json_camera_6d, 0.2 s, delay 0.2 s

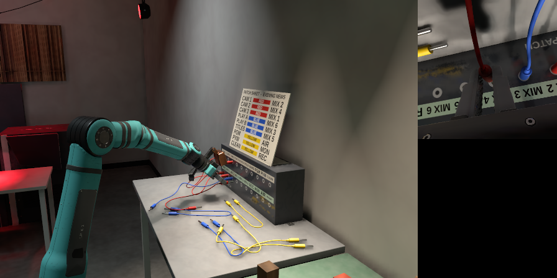R 68 204 1602, 69 61 38, -34 -19 92, 14. Camera 604, -1 -98 -20
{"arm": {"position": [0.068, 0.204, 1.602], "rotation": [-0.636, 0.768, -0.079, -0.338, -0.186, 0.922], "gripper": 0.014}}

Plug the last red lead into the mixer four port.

{"arm": {"position": [0.072, 0.206, 1.605], "rotation": [-0.635, 0.769, -0.078, -0.339, -0.187, 0.922], "gripper": 0.000}}
